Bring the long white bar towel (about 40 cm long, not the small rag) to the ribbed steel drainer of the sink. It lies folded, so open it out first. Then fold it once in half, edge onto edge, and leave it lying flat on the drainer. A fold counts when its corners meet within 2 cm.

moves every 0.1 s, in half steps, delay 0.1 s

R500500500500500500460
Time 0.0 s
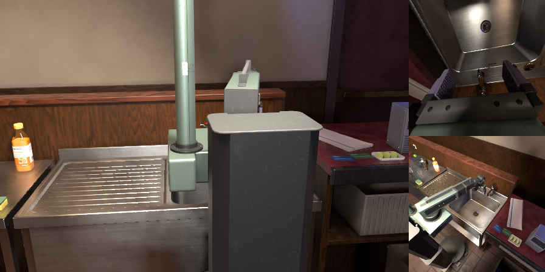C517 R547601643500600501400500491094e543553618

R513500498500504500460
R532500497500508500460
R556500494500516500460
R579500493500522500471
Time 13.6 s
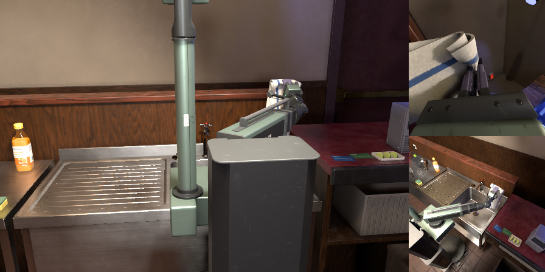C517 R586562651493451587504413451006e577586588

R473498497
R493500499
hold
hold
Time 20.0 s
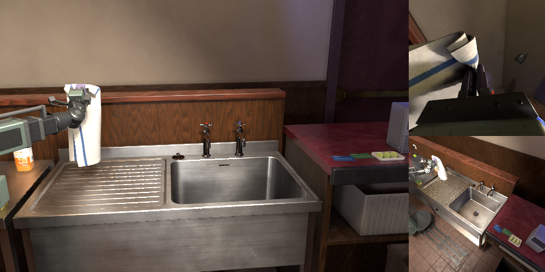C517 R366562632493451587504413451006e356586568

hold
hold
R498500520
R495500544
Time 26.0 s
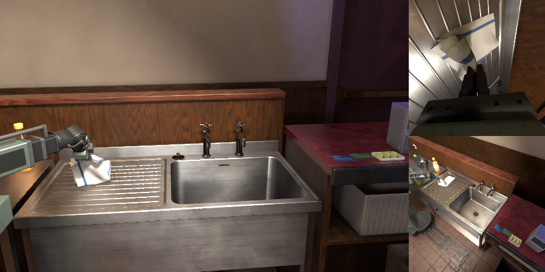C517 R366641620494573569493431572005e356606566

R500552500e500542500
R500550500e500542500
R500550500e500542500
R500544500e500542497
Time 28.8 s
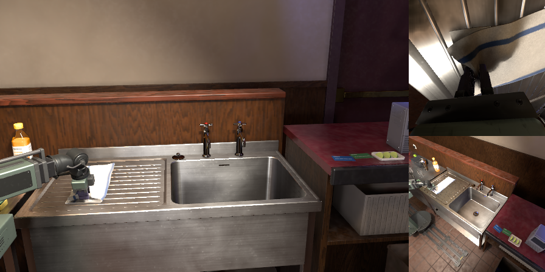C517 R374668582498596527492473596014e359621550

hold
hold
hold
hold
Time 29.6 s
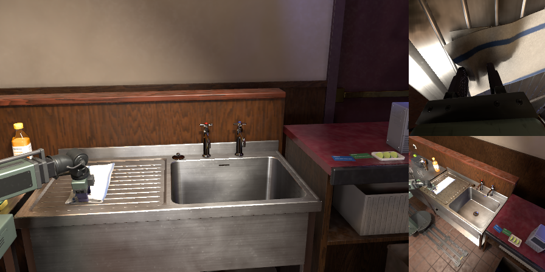C517 R374668582498596527492473596040e359621550

hold
R501494501
R500482500e501482501
R500466500e500468500
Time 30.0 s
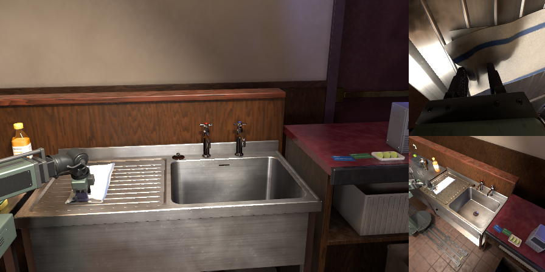C517 R374666582498596527492473596040e359619550

R500454500e501458499
R500448500e501456499
R500448500e500456497
R500456500e501458501
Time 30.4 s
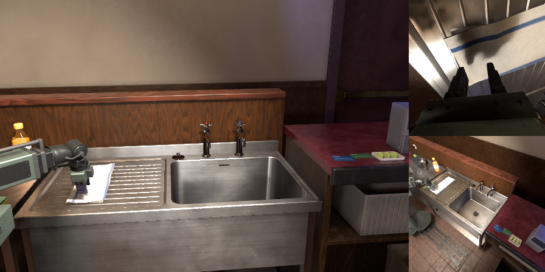C517 R374657582498596527492472596040e359612549

R500470500e500468503
hold
hold
R496500510501494499506
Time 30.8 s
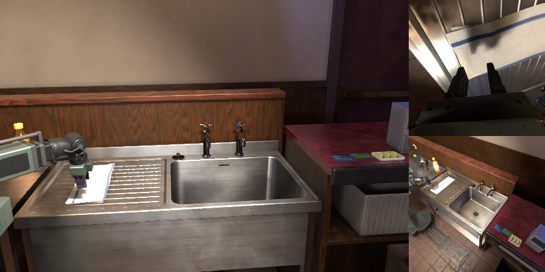C517 R374652582498596527492473596040e359605550

R493498523504486496500
R489498533505476494500
R485498540508470494500
R484496545509468492500
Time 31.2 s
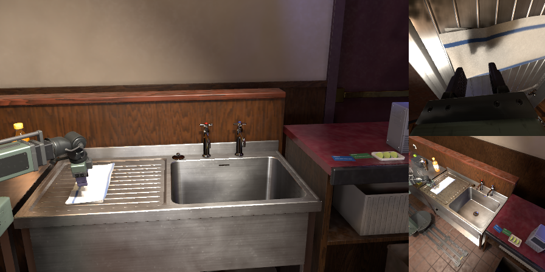C517 R372652587497596529478471593046e358605553

R486496546509468490500
R486496546509468490500
R484496545509468490500
R484494545509468490500
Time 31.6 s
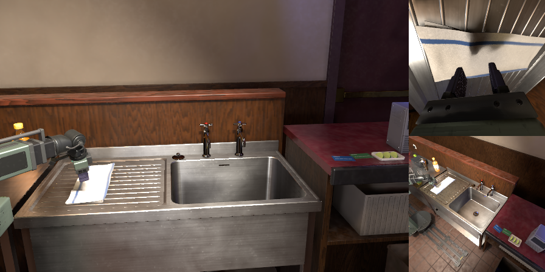C517 R368651599497593536450467580046e356605561

R484494545509468490500
R484494548509468487500
R486496546509470487500
R484494545511470488500
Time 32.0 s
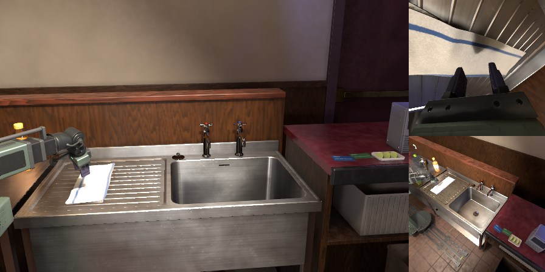C517 R365650609496591541429469563046e354605568

R484494545511470488500
R484494545509470487500
R486496546509470487500
R486494546510470485500
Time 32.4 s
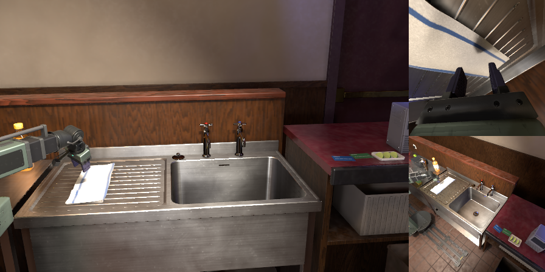C517 R361648620495589546413473542046e352605575

R484494545510470485500
R484492545509470484500
R484492545509470484500
R486492546510472485500
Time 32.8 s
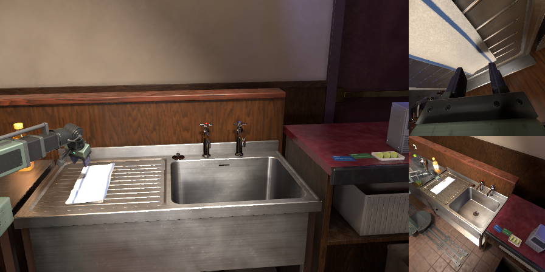C517 R357647630495586551403483519046e350605582

R484494545509472484500
R484494545510472482500
R485492543509472484500
R489494536509478487500
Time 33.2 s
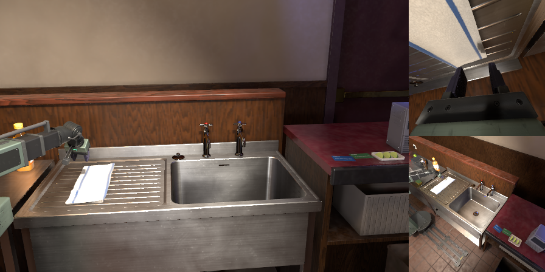C517 R354646639494583555400493499046e348605588

R491496525507484490500
R495498512
hold
hold
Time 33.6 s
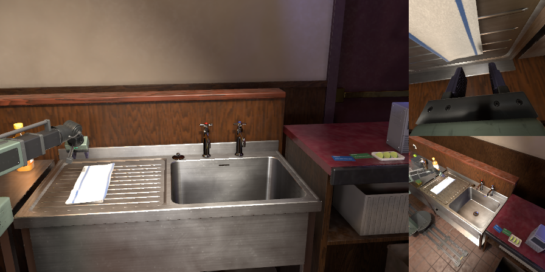C517 R353645643494582557401500489046e347605592

hold
R500504500
R500518500e501518499
R500534500e501534501
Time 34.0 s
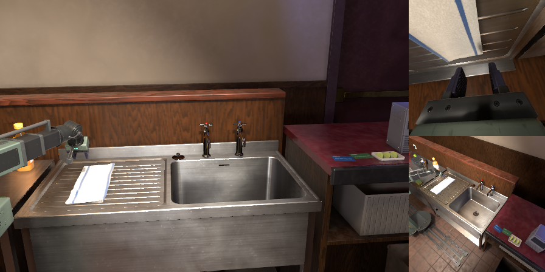C517 R353646643494581558401500489046e347606592

R500546500e500542503
R500552500e500544506
R500554500e500544506
R500548500e501542501
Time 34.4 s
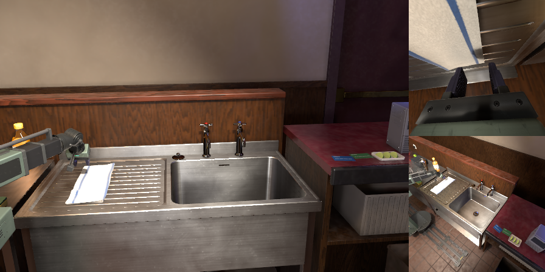C517 R353657643494582557401500489046e347617593

R500534500e501538496
hold
hold
hold
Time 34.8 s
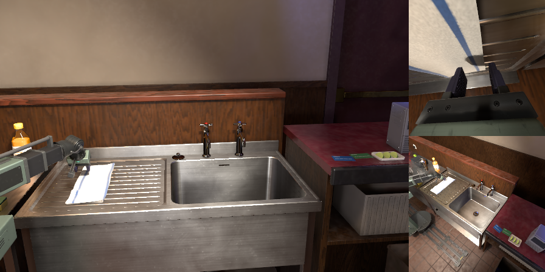C517 R353661643494581558401500489046e347621592

hold
R500498500
hold
hold
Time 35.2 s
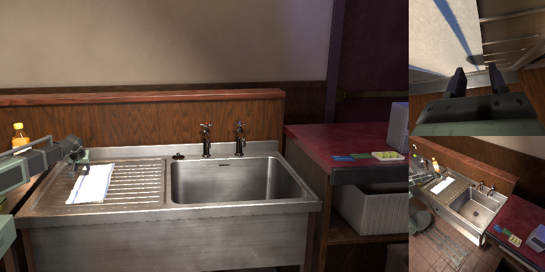C517 R353661643494581558401500489046e347621592

hold
hold
R500502500
hold
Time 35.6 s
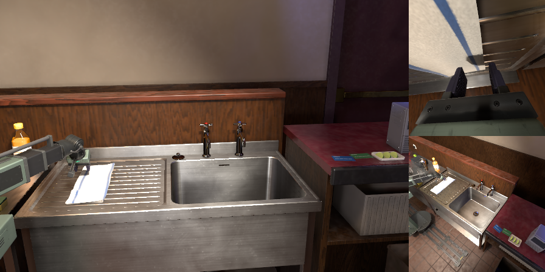C517 R353661643494581558401500489046e347621592

hold
hold
R500508500493500499500
R499514499486500498500
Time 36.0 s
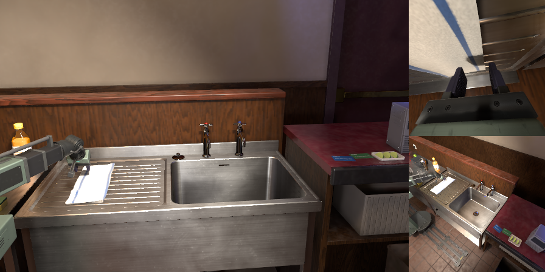C517 R353662643494583556401500489046e347621593

R497520500479500497500
R496524499471500496500
R497524500467500498500
R500522500467500498500
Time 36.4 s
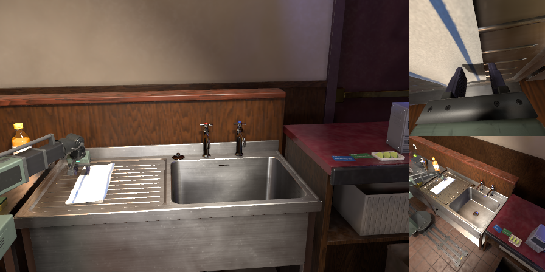C517 R352666643496592538401500489046e346621601

R500518500469500496500
R499514501469500496500
R500510500467500498500
R500508500467500498500
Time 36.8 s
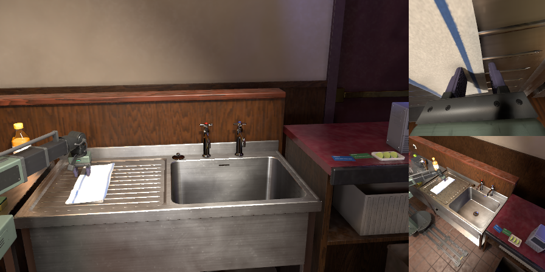C517 R352670643498599515401500489046e345622612

R500504500474500499500
R500502500483500498500
R500500500490500499500
hold
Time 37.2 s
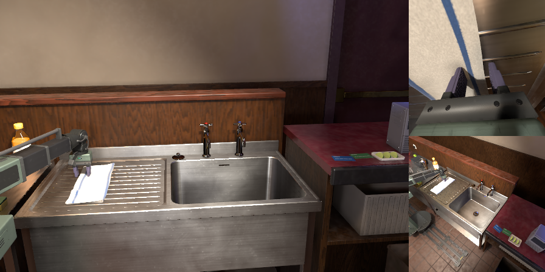C517 R352670643500600500401500489046e345622619

hold
R500500500500500500491
hold
hold
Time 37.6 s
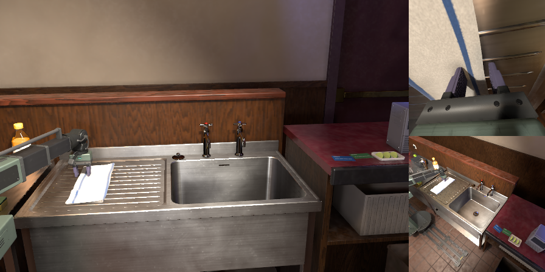C517 R352670643501600500401501489037e345622619

hold
R500500500501500501490
R504500501
R509500502501500501490
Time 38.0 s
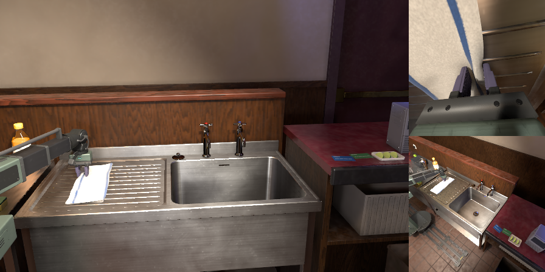C517 R352670643500600500401500489027e345622619

R511500502
R510500501501498501493
R510500501
R509500502500500500495
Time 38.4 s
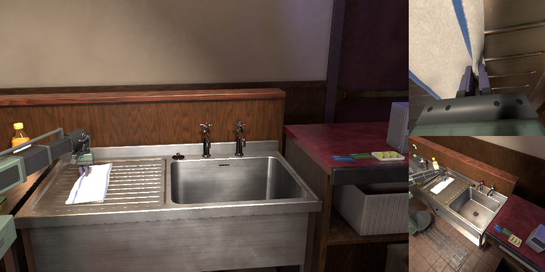C517 R355670643500600500401500489011e347622619

R510500504500500500495
R511500502
R509500502
R506500503
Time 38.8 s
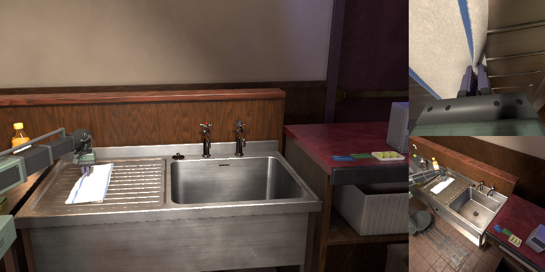C517 R357670644500600500401500489008e349622620

hold
hold
hold
R506500500500500508500
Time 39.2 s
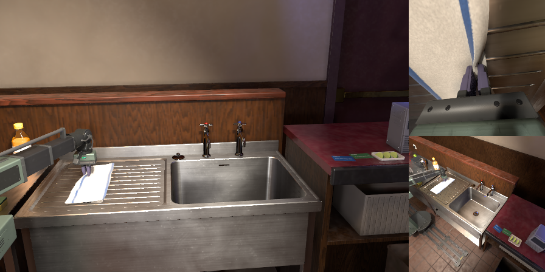C517 R357670644500600500401500489008e349622620

R510500501499502516500
R517496502497502524500
R519494503498500533500
R521490503498500536500
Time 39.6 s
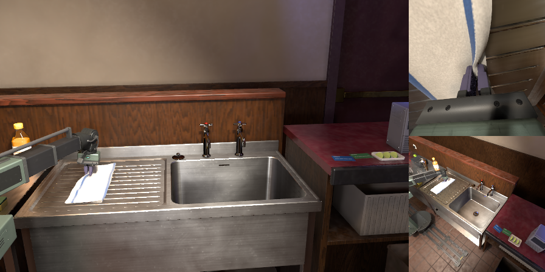C517 R359670644486599498402486490008e355621621

R521484503496500534500
R521480503496500534500
R520478502498500536500
R520474502498500536500
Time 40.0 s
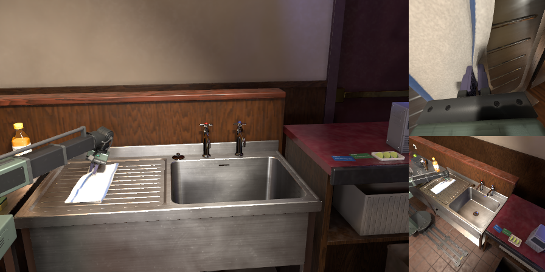C517 R364666645457590496410457490008e374622624

R526472501498500533500
R547480504498500520500
R570492509
R580498510
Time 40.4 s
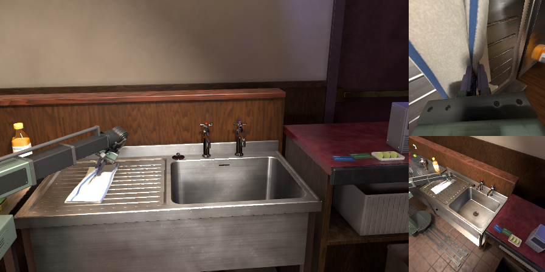C517 R372662645444583494418444491008e385621626

R581500508
R581500508
R584502508501502499500
R584502508503502500500
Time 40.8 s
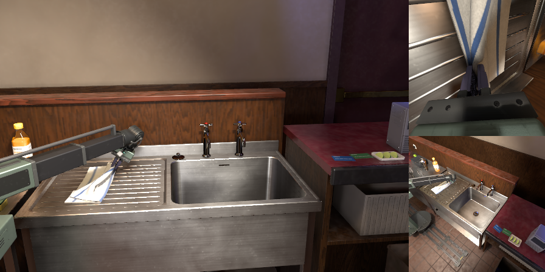C517 R393662648444582495418443491008e406621630

R581500508504502501500
R583500509506502500500
R578500508
R564500506504502498500
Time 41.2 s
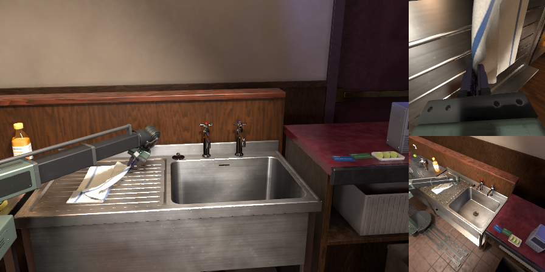C517 R412662649443582498418443490008e424622631

R546500506
R523500502
R507502501
hold
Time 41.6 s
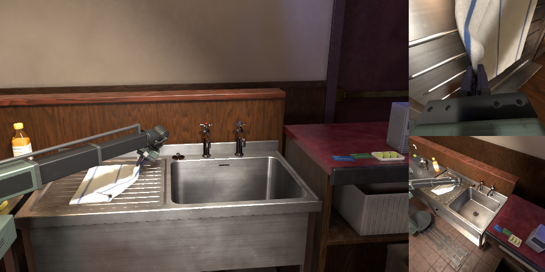C517 R418662650443582500418444490008e429621631

hold
hold
hold
R503508500498498493500
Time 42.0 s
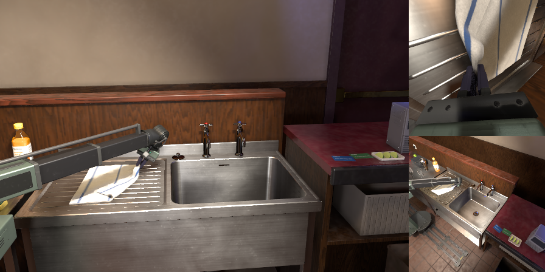C517 R418662650444583500418444490008e429621631

R506514503496498483500
R506516503495498482500
R507514501495498482508
R504510501
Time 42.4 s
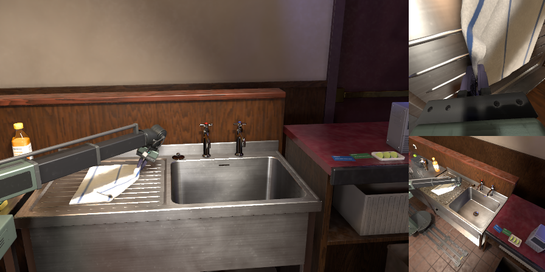C517 R419665651454589496412454490008e426621633

hold
hold
hold
hold
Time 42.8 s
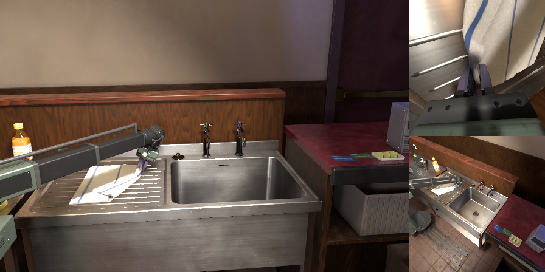C517 R419665651455589496411455490016e425622633

R500500500500500500514
hold
hold
hold
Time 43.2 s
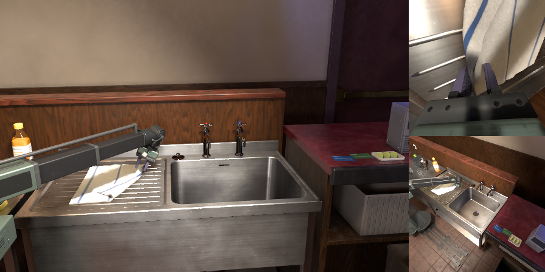C517 R419665651456589496411455490030e425622633

R503500500500500500506
R517500502503500500500
R530500503506502500500
R534500504511502499500
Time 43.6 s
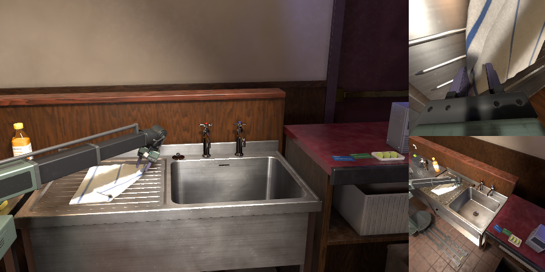C517 R423665651456590498411456490036e428622633

R534500504514502499500
R520500502508502500500
hold
R500500500
